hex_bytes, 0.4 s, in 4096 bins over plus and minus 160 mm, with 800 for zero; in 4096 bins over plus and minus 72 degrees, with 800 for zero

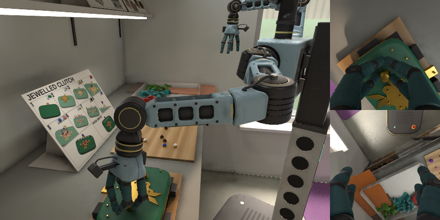R 363 149 1307, 0 100 0, -62 0 -78, 112, tips 19 -66 131, 19 66 131, -19 66 131, -19 -66 131. L -96 399 417, -12 98 -12, -69 0 72, 0, tips 19 5 130, 19 -7 131, -19 -16 130, -19 16 131. Base. Camera 476, 0 36 93, 100 0 0

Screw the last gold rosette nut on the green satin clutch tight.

8008008008008008000008008008008008008008008008008008008007D188A7EE741801C04FFF80080D8008007E680D8007F480C80080E80D800800800
